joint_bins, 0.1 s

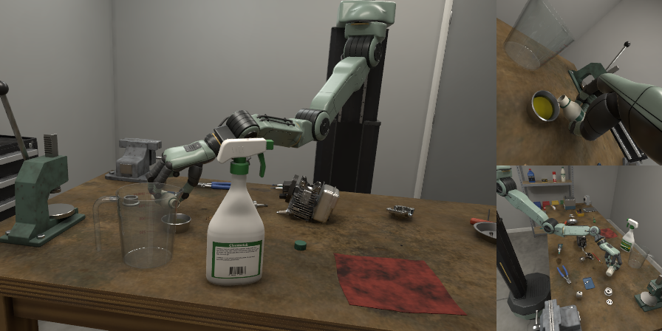R joints 32 46 53 -36 -54 26, 721 -523 65, -4 -39 -92, 59 -75 29, 33, tips 20 30 148, 30 83 150, 8 82 149, -13 52 67. Torso joints 690. Camera 1612 -198 376, -96 -13 -23, -15 99 5

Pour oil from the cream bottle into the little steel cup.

128 128 128 128 128 128 42 128 128 128 128 128 128 128 128 128 128 128 128 128
